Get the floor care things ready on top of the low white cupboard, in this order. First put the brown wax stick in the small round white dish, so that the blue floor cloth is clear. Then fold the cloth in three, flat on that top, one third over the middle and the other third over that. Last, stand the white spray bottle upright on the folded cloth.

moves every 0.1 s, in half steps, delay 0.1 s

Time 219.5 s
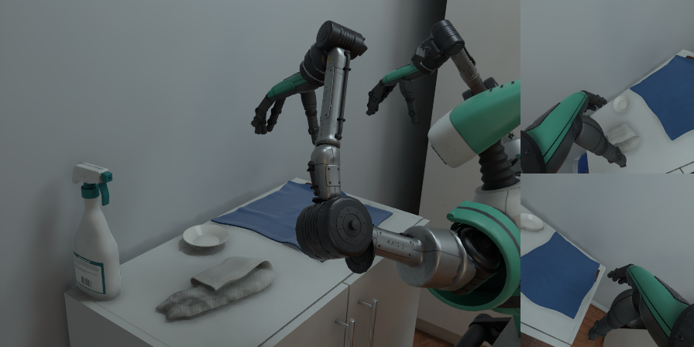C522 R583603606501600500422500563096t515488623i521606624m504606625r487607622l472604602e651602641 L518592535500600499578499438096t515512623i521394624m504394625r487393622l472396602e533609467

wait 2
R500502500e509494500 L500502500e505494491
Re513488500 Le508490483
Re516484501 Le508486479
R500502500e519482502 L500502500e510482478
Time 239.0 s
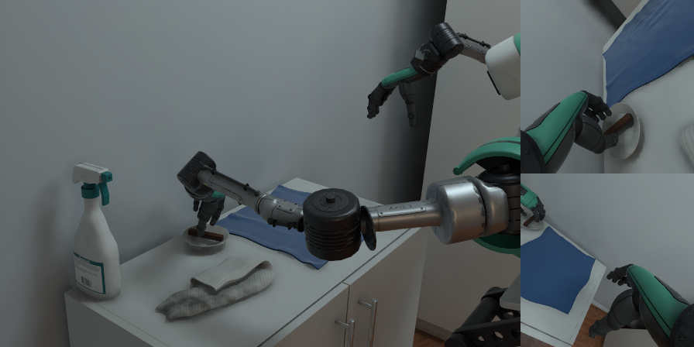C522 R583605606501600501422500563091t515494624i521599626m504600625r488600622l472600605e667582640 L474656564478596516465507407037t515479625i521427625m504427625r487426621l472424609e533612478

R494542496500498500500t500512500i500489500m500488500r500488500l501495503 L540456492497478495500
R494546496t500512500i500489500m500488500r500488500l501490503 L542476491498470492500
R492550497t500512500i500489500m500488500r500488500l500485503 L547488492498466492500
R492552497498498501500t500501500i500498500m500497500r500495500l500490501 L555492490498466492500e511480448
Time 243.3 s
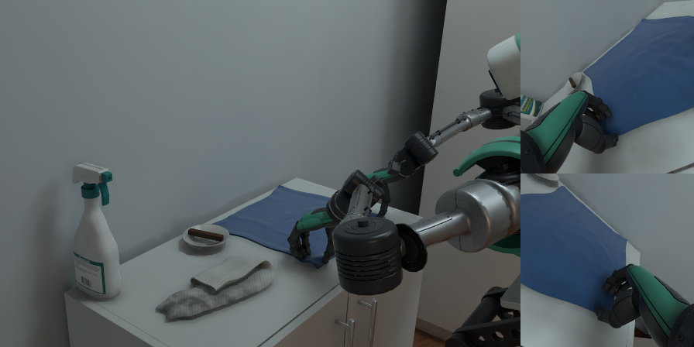C522 R575667602500600501420499560034t515522624i521571625m504570625r488571622l472572609e660608642 L535666547499600501580501440032t515477624i521431626m504430625r487429621l472428609e543609447

Rt500504500i500496500r500495500l500495500 Lt500496500m500505500r500505500l500505500
Ri500496500m500496500r500495500l500495500 Lt500496500m500505500r500505500l500505500
Rt500504500i500496500m500496500r500495500l500495500 Lt500495500i500505500m500504500r500505500l500505500
Rt500504500i500496500m500496500r500495500l500494500 Lt500495500m500504500r500505500l500505500
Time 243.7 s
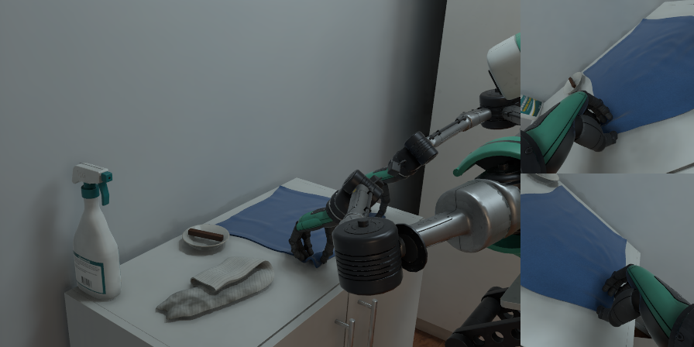C522 R574667602500600501420499560027t515524624i521567625m504565625r488565622l472566609e660608642 L535666547499600501580501440022t515473625i521437625m504436625r487435621l472434609e543609447

Rt500505500i500496500m500496500r500494500l500494500 Lt500495500i500505500m500504500r500505500l500505500
Rt500505500i500496500m500496500r500494500l500494500 Lt500495500i500505500m500504501r500505500l500505500
Rt500505500i500496500m500496500r500494500l500494500 Lt500495500i500505500m500504501r500505500l500505500
Rt500506500i500496500m500496500r500494500l501494500 Lt500495500i500506500m500504500r500505500l500505500
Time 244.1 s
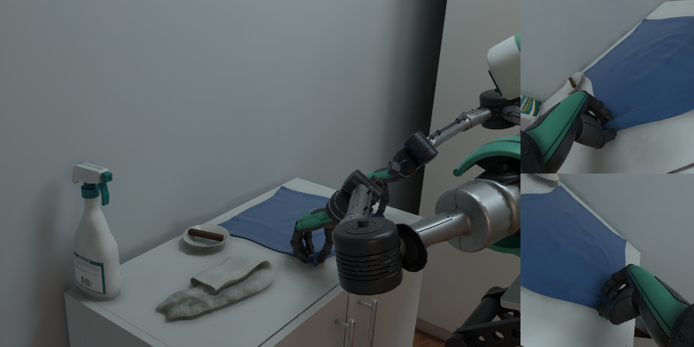C522 R574667602500600501420499560018t515528624i521562625m504560625r488558622l472559609e660608642 L535666547499600501580501440011t515468625i521442626m504441625r487442621l472440609e543609447

Rt500506500i500496500m500496500r500494500l501494500 Lt499495500i500506500m500505500r500505500l501505500
Rt500506500i500495500m500496500r500494500l500494500 Lt499494499i500507499m500505500r500505500l501505500
R500506500t500506500i500495500m500496500r500494500l500495500 L502508499t499493499i500508498m500505500r500505500l500505500
Rt500507499i500495500m500496500 Lt500497499i500503499m500505500r500505500l500505500
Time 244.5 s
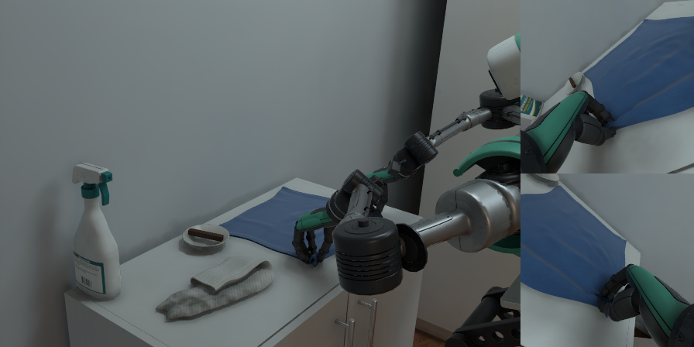C522 R575667602500600501420499560008t515533625i521557625m504556625r487550622l472551610e660608642 L535666547499600501580501440004t515465625i521447626m504446625r487448622l473446609e543609447

Rt500507499i500495500m500495500 Lm500505500r500504500l500504500
Rt500503499i500494499m500495500 Lm500506500
Ri500493499m500495500 Lt500488497i499507498m500502499
R502506499i500496499m500494499 Lt502472489i499515494m500505496
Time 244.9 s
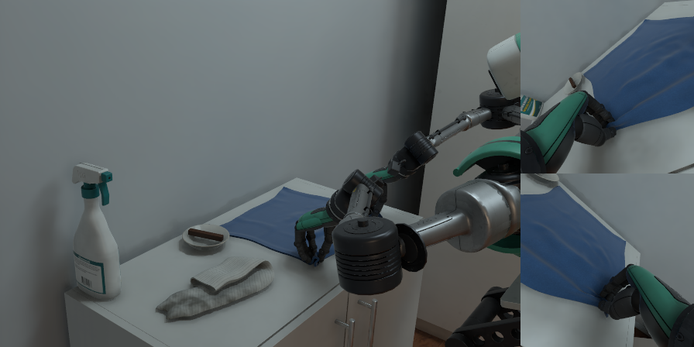C522 R574666602500600501420499560004t515533625i521553626m504552626r488547622l472549610e660608642 L535666547499600501580501440002t515466625i521447626m504450626r487452622l472451609e543609447

Rt501513496i500495498m500497498 L501508497t505459479i498522489m501509493
Rt503530489i499487494m501494496 Lt506456475i497524487m501511493
Rt505543479i498480490m501490494 L500506500i496523488m501511494
Rt506545476i497477489m501489494 Li497524488
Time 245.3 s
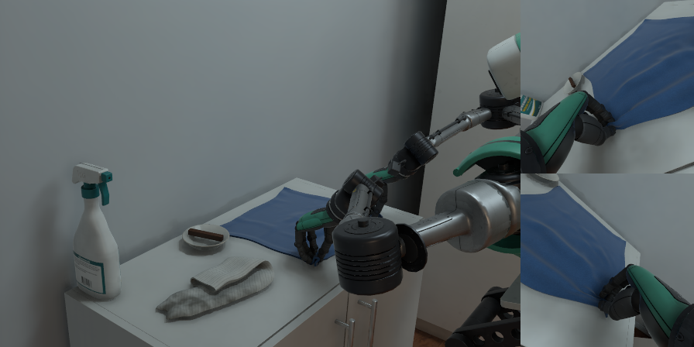C522 R575666602500600501420499560002t516535625i522552626m504551625r488547622l472549610e660608642 L535666547499600501580501440000t515463625i522448626m506450625r487453622l472451609e543609447

hold
R501506502i497476488
R501504502 L500504500
R495484504m500488493 L495484503
R489460510 L488458508
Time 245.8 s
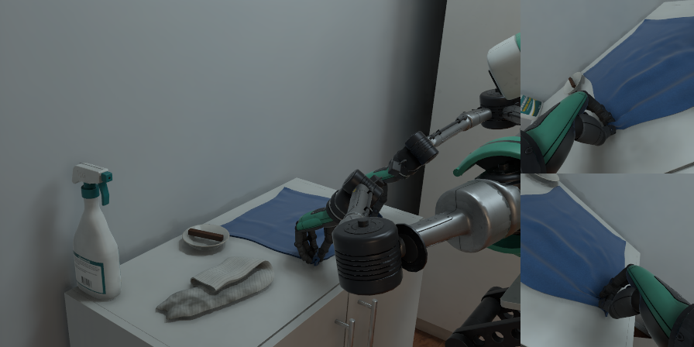C522 R575666602500600501420499560001t516536625i522552626m505551626r488547622l472549610e660608642 L535666547499600501580501440000t516463625i522448626m508450625r487453622l472451609e543609447

R475442518 L474442516
R465440525 L465440525
R452458535 L452458533
R442484542e479488497 L442484540
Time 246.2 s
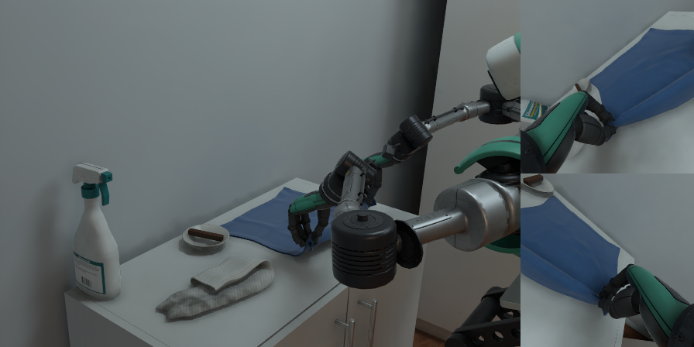C522 R570656606500600500420500560001t516536625i522552626m506552626r488547622l472549610e659604642 L530656550500600500580500440000t516463625i522448626m508450625r487453622l472451609e541607450

R444512541 L442514540
R451534536 L450536534500500500500
R464544528 L463544524
R477542517 L476542515e495508518
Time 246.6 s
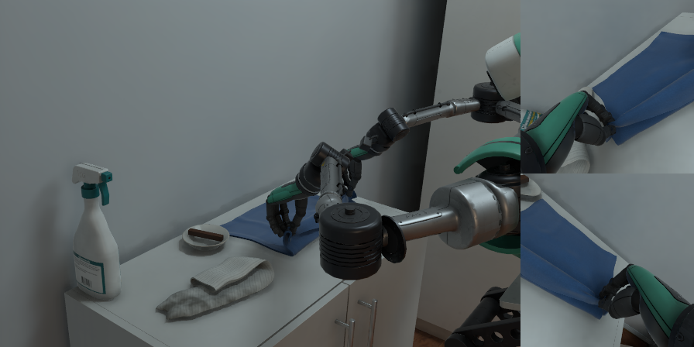C522 R559657614501600500420501560001t516536625i522552626m506552626r488547622l472549610e654604640 L519657558501600500580500440000t516463625i522448626m508450625r487453622l472451609e538609458

R489526510 L488526508
L496510502
hold
hold
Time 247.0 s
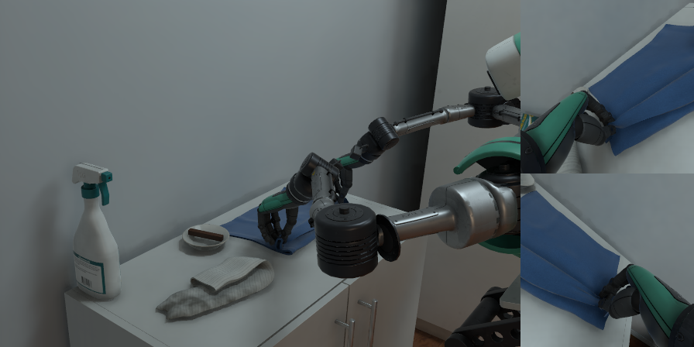C522 R555663617500600500420500560001t516536625i522552626m506552626r488547622l472549610e652606639 L515663561500600500580500440000t516463625i522448626m508450625r487453622l472451609e537610460

Rt505543476 Lt505458477
Rt503534483i497484492m499493496r499505500l499504501 Lt503467484i498516493m497506496r500496501l499495501
Rt500510495i499503498m498508499r499518502l498516501 Lt500491496i500496500m496490501r499485501l498484501
Rt498487500i497519500m498519501r499527502l499524500 Lt499514500i500482500m499479501r500476501l499476501
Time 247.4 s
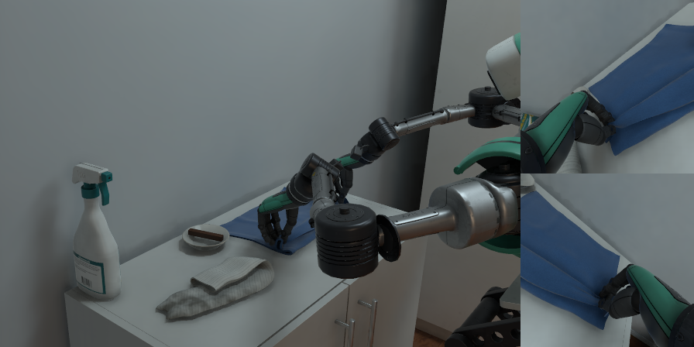C522 R555663617500600500420500560001t517536625i524551626m505552626r487548622l472550610e652606639 L515663561500600500580500440000t516463625i521448626m507449625r487452622l472450610e537610460

Rt499480500i495520500m500516499r500518499l501522499 Lt499520500i501479499m499483500r500478499l501478499
R500500500t500478500i497521499m500517499r501508498 L500500500t499523500i500481498m499484499r501487499
Rt500490500i499509500m500508500r501504498 Lt500510500i500491499m499493500r501494499
Rt500498500i499503500m500504501 Lt500501500i500498500
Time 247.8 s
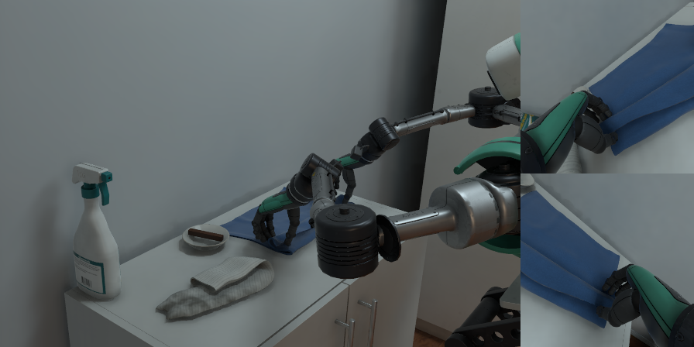C522 R555663617500600500420500560036t515521624i521572625m504571625r487571622l472575610e652606640 L515663561500600500580500440036t515480624i521427625m505429625r487427622l472425610e537610460

Lr500499500
Rm500499500
Rt500501500 Li500501500
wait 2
R492502506 L490502507
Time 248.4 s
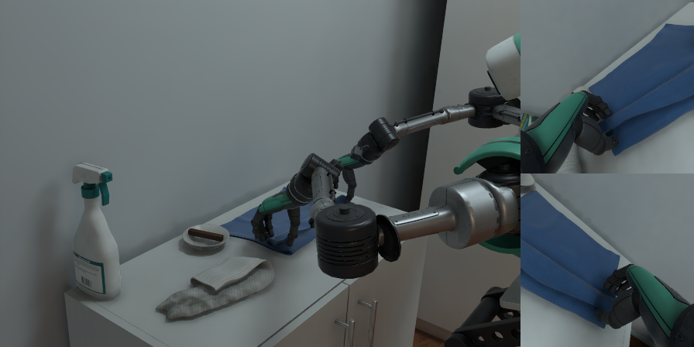C522 R555663617500600500420500560041t515519624i521575625m504575626r487574621l472576609e652606639 L515663561500600500580500440040t515481624i521426625m504425626r487425622l472423609e537610460

R484502512 L480502514
R479502516 L477502517
R479502516 L477502517
R481500516 L477500517
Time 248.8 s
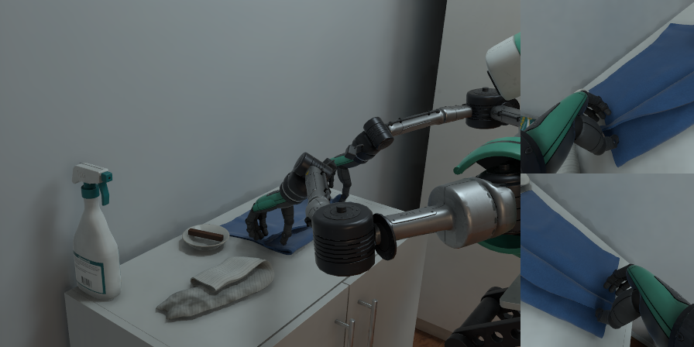C522 R552664619500600500420500560041t515519624i521575625m504575626r487574621l472576609e650607639 L511664564500600500580500440040t515481624i521426625m504425626r487425622l472423609e536611462

R480498514 L477498517
R478498515 L476498515
R480500514e489494496 L478500515
R489500510 L487500510
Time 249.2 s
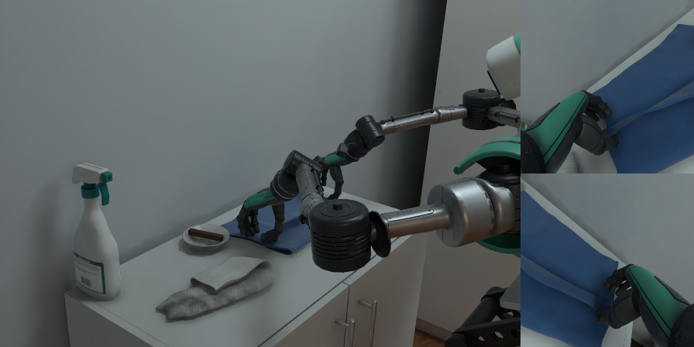C522 R547664622501600500420500560041t515519624i521575625m504575626r487574621l472576609e647607638 L506664567500600500580500440040t515481624i521426625m504425626r487425622l472423609e535611466

L495498504
L500498500
hold
R498498501 L498498501500502500500
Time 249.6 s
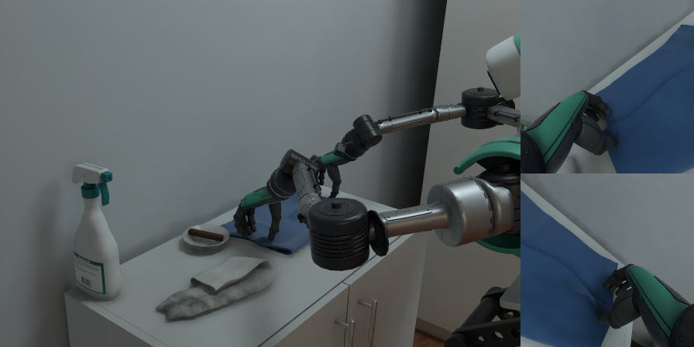C522 R547664623500600500420500560041t515519624i521575625m504575626r487574621l472576609e647606637 L505664568500600500580500440040t515481624i521426625m504425626r487425622l472423609e535611468

R485500509 L490488507500512500500
R472498520 L479476516500522500500
R463496524500498500500 L472478524500526500500
R461494525498496501500 L468486530500530500500
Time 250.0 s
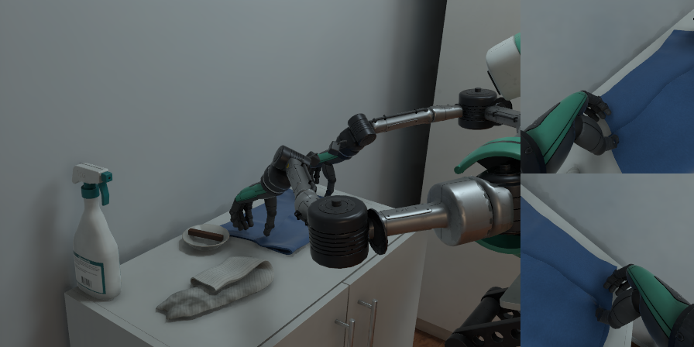C522 R543664626501600500420501560041t515519624i521575625m504575626r487574621l472576609e644607637 L502661570500600500573500432040t515481624i521426625m504425626r487425622l472423609e535611469

R459490521498492501500 L466492531500530500500
R458486519501490502500 L464496532500530500500
R457486522501490502500 L466500531500528500500e496496539
R459492526501492502500 L466504531501526502500
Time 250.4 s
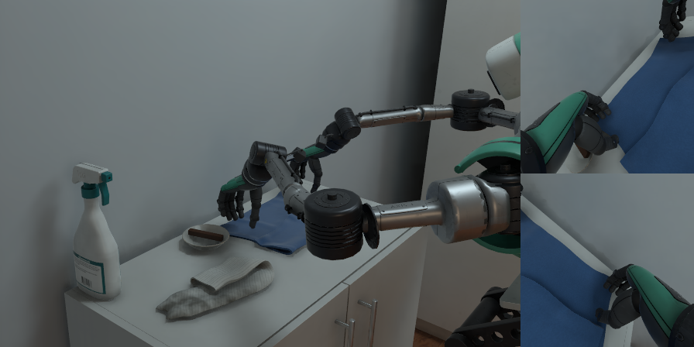C522 R534662630501600499416501555041t515519624i521575625m504575626r487574621l472576609e639607634 L495660577501600499556499417040t515481624i521426625m504425626r487425622l472423609e534611475

R463496526500494500500 L467506529501520502500
R471502522500494500500 L472512524501514502500
R483500515 L483508515
hold
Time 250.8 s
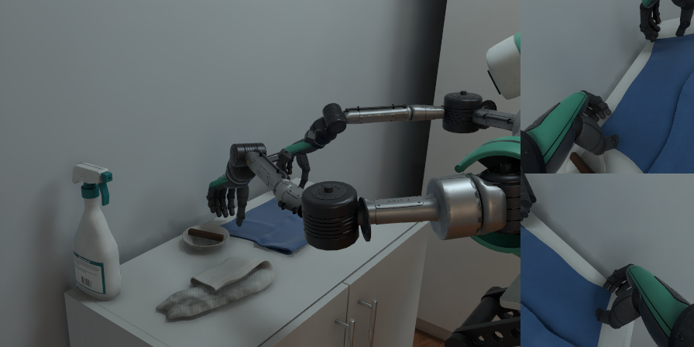C522 R526662636501600499414502550041t515519624i521575625m504575626r487574621l472576609e633607630 L488661583501600499544499410040t515481624i521426625m504425626r487425622l472423609e533611484

R500496500 L501498497500500500500
hold
hold
R500502500
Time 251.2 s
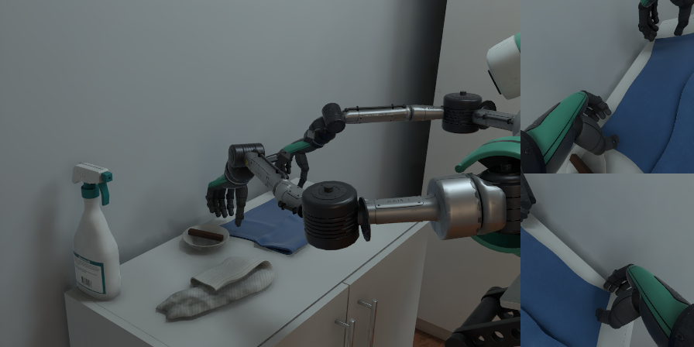C522 R526661636501600499414501550041t515519624i521575625m504575626r487574621l472576609e632607629 L488661583501600499544499410040t515481624i521426625m504425626r487425622l472423609e533612485

R502510499 L501508497
R504518498 L504518494
R502522499 L504524494
R500522500 L501524497
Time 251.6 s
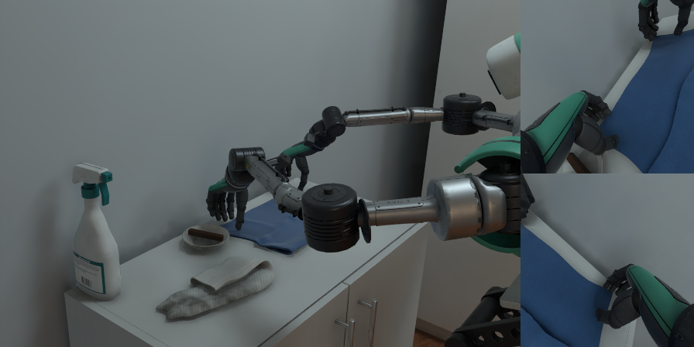C522 R526664636501600499414501550041t515519624i521575625m504575626r487574621l472576609e632608629 L488664582501600499544499410040t515481624i521426625m504425626r487425622l472423609e533612484

R499518498 L500516500
R502510499 L502510499
R502506499 L502510499
R500508500
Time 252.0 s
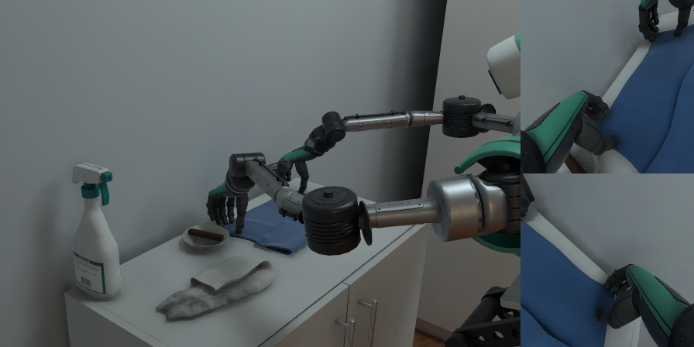C522 R526667636501600499414501550040t515519624i521575625m504574625r487574621l472576609e632610629 L488666582500600500544500410040t515481624i521426625m504426625r487425622l472423609e534614484

Lt501500500
Ri501499500
Lm499500500
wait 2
Rt500503500i500497500m500497500r500497500l500498500 Lt501498500i500502500m500502500r500503500l500503500
R500506500t500505500i500495500m500495500r500495500l500496500 Lt501495500i500504500m500505500r500505500l500505500
Rl500496500 Li500504500r500505500l500505500
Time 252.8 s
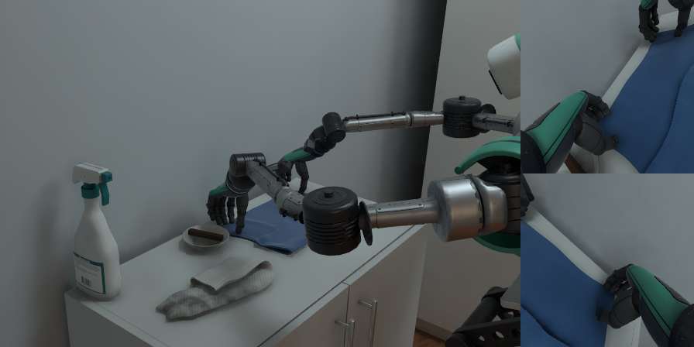C522 R526667636500600499414501550038t515520624i521573625m504573625r487573621l472575609e632610629 L488666582500600500544500410039t515480624i521427625m504427625r487426622l472425609e534614484

R500508500t500504500i500495500m500495500r500495500l500496500 Lt500496500i500504500m500504500r500505500l500505500
Rt500504500i500495500m500496500r500495500l500495500 Lt500496500i500504500m500504500r500505500l500505500
Rt500504500m500496500r500495500l500495500 Lt500496500i500504500m500504500r500505500l500505500
Rt500505500i500495500m500496500r500495500l501494500 Lt500496500i500504500m500504500r500505500l500505500
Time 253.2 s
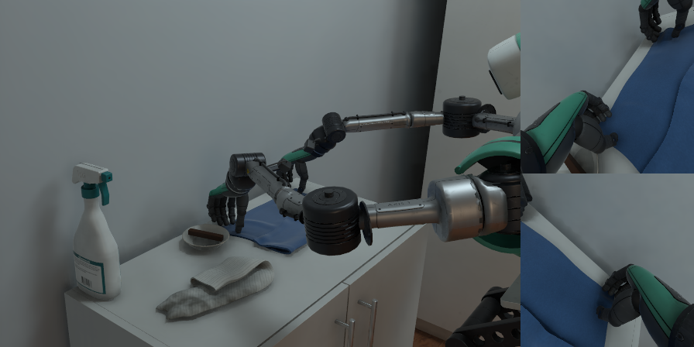C522 R526667635500600499414500550028t515524624i521567625m504567625r487566621l472569610e632610629 L489666582500600500544500410030t515477624i521432625m504432625r487433622l472432609e534614484

Rt500505500i500495500m500496500r500495500l501494500 Lt500495500i500504500m500504500r500505500l500505500
Rt500505500i500495500m500496500r500495500l500494500 Lt500495500i500504500m500504500r500505500l500506500
Rt500506500i500495500m500496501r500495500l500494500 Lt500495500i500505500m500504500r500505500l501506500
Rt500506500i500495500m500496501r500495500l500494500 Lt500494500i500505500m500504500r500505500l501506500
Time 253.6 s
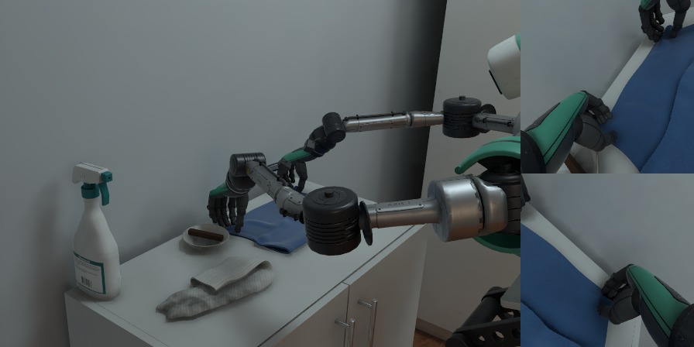C522 R526667635500600499414501550019t515528625i521561625m504562625r487560622l472562610e632610629 L489666582500600500544499410021t515473625i521436625m504437625r487439622l472438609e534614484

Rt500506500i500495500m500496500r500495500l500494500 Lt500494500i500505500m500504501r500505500l500506500
Rt500506500i500494500m500495500r500495500l500494500 Lt500494500i500505500m500504501r500505500l500505500
Rt500507500i500494500m500495500r500495500l500494500 L499510498t500494500i500506500m500505500r500506500l500505500
Rt500507499i500494499m500495500r500495500l500494500 Lt500494500i500506500m500506500r500506500l500506500
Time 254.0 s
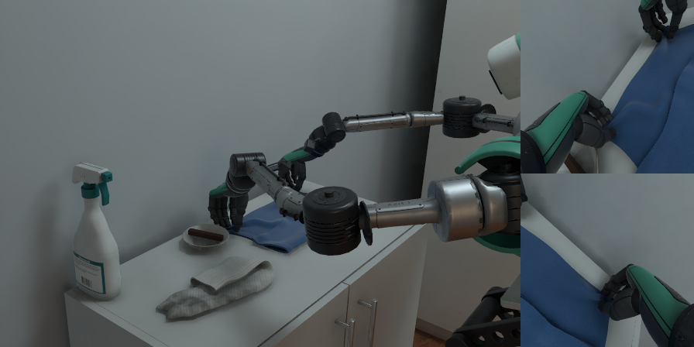C522 R526667635500600499414501550007t515534625i521556626m504556625r487554622l472554610e632610629 L489666582500600500544500410010t515467625i521441626m504442626r487446622l472445609e534614484

Rt500508499i500493499m500495500r500495500 Lt500493500i500507500m500506500r500506500
Rt500504499i500493499m500495500r500495500 Lt500493499i500507499m500506499r500505500
Ri500498499m500494500 Lt500496499i500508498m500507499
Rt500506498i499498499m500496499 Li500506499m501507499
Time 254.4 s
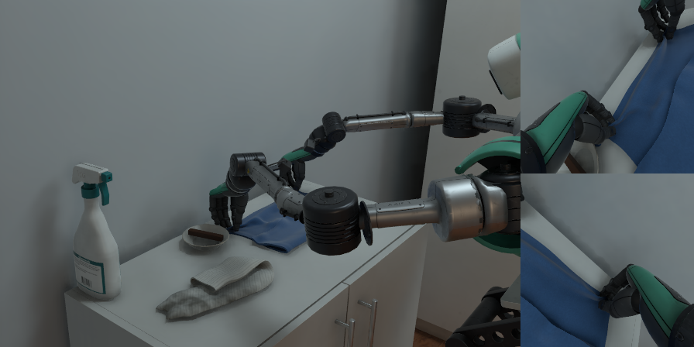C522 R526667635500600499414500550003t515534626i522553626m504552626r487548622l472549610e632610629 L489666582500600500544500410004t515465626i521445627m503446626r487452622l472451609e534614484

Rt502522493i498489496m500496497 Lt501486496i499508497m501504498
Rt504536484i498480492m500492495 Lt503469488i498515494m501507496
Rt506546475i498474487m501489493 Lt505456477i497522489m501511493
Lt506454474i497525487
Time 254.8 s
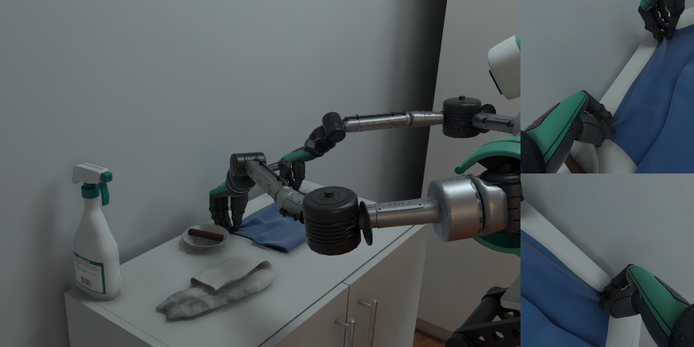C522 R526667635500600499413500550000t515536625i520552626m504551626r487547622l472549610e632610629 L489666582500600500544500410002t515464626i521447626m504447626r487453622l472451609e534614484

hold
Rm499487493 Lm501513493
R501506502i497474487 L499506498
R506488499 L505486496
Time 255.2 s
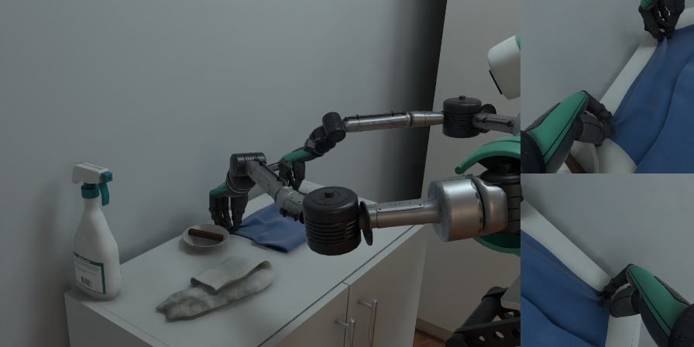C522 R526667635500600499414501550000t516537625i521552626m509552626r487547622l472549610e632610629 L489666582500600500544500410001t516463625i522447626m507447626r487452622l472451609e534614484

R512468497 L513462494
R518448492 L524444489500498500500
R527440487 L532438483500494500500
R537446481500504500500 L536452479500482500500
